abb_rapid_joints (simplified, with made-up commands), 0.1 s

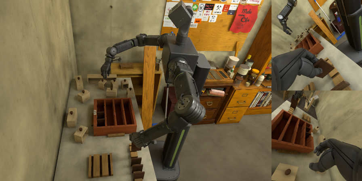R joints 61 50 -75 92 93 -51 -37, 526 -163 230, 0 0 -100, 36 93 0, 30, tips 13 18 105, 20 61 105, 5 61 105, -8 34 55, -18 33 50. L joints 12 97 -64 105 143 -38 -115, 268 407 155, 0 0 -100, -19 98 0, 3, tips 13 -30 104, 20 -46 105, 8 -45 106, -8 -33 50, -18 -33 45. Torso joints 941. Base. Camera 338 1079 1068, -3 -79 -61, -100 -2 9
T_ROB_R: MoveAbsJ [61.0,50.1,-75.1,92.5,92.6,-51.0,-36.7], v10, fine, tool0;
T_ROB_R: g_MoveTo 30.3;
T_ROB_R: Set_thumb [12.6,17.8,104.8];
T_ROB_R: Set_index [19.7,60.6,105.1];
T_ROB_R: Set_middle [5.3,60.8,105.3];
T_ROB_R: Set_ring [-8.2,33.8,55.4];
T_ROB_R: Set_little [-18.0,33.0,50.0];
T_ROB_L: MoveAbsJ [12.1,96.7,-64.0,104.7,143.2,-38.0,-115.2], v10, fine, tool0;
T_ROB_L: g_MoveTo 2.6;
T_ROB_L: Set_thumb [13.2,-30.2,104.4];
T_ROB_L: Set_index [20.0,-45.6,105.3];
T_ROB_L: Set_middle [7.8,-45.4,105.5];
T_ROB_L: Set_ring [-8.2,-33.3,49.6];
T_ROB_L: Set_little [-17.6,-32.7,44.8];
Set_torso [941.2];
Set_base [0.0,0.0,0.0];

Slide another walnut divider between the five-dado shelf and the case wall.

T_ROB_R: g_MoveTo 30.4;
T_ROB_R: Set_thumb [12.7,17.1,104.5];
T_ROB_R: Set_middle [6.1,60.6,105.3];
T_ROB_R: Set_ring [-8.3,33.8,54.6];
T_ROB_R: Set_little [-17.8,33.0,50.1];
T_ROB_L: MoveAbsJ [18.3,96.9,-69.3,105.0,142.2,-39.0,-114.2], v300, fine, tool0;
T_ROB_L: g_MoveTo 0.0;
T_ROB_L: Set_thumb [15.4,-50.8,95.7];
T_ROB_L: Set_index [17.8,-36.4,101.6];
T_ROB_L: Set_middle [4.7,-34.4,99.6];
T_ROB_L: Set_ring [-8.3,-33.4,49.5];
T_ROB_L: Set_little [-17.2,-32.7,44.1];
Set_base [-0.2,0.0,0.0];
